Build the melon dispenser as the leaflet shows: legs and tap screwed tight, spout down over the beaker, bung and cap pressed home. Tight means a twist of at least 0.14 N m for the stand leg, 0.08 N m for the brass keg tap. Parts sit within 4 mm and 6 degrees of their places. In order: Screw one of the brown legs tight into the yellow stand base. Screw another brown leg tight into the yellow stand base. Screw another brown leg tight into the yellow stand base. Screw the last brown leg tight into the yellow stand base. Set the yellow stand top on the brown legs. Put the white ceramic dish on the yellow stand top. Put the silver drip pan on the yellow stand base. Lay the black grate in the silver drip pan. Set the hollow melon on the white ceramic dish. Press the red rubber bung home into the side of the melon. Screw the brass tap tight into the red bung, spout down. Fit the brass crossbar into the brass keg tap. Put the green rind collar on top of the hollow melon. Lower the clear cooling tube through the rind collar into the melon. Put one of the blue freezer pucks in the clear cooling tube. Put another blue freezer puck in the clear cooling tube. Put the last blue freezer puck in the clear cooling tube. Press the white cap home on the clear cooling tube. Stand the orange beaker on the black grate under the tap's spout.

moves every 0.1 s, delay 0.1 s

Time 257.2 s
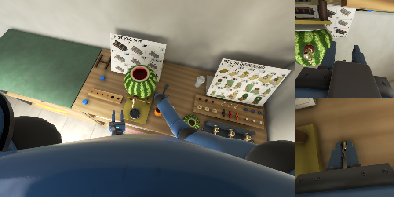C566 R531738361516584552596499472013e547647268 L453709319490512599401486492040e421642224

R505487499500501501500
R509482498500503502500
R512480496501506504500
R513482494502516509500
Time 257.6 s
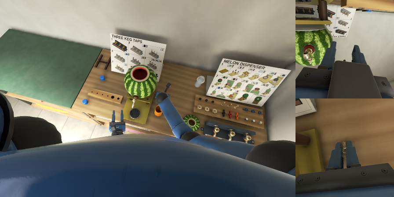C566 R534731360515584552595503468013e550649261 L453709319490512599401486492040e422642224

R512486490502526514500
R511488487501531517500
R509489485501533518500
R506488484501534518500
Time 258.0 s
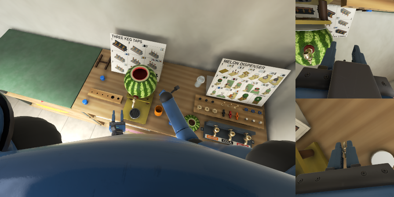C566 R539726356516586548573523435013e552650256 L453709319490512599401486492040e421642224

R504487483501534517500
R502487484500534517500
R500486484500534518500
R496486485500534518500
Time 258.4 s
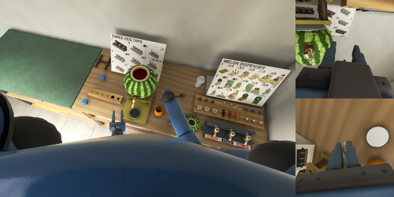C566 R540719347514591540514538408013e555651249 L453709319490512599401486492040e421642224

R493485486499535517500
R490483487498535517500
R486482488498534517500
R482482489498534517500
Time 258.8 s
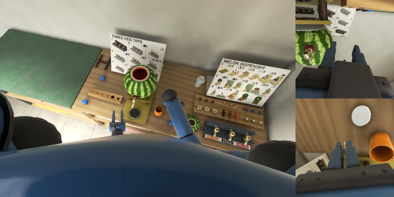C566 R536712341509594532456532416013e555651247 L453709319490512599401486492040e421642224

R479481489498534517500
R476481489497534518500
R474482489496534518500
R473483489495534517500
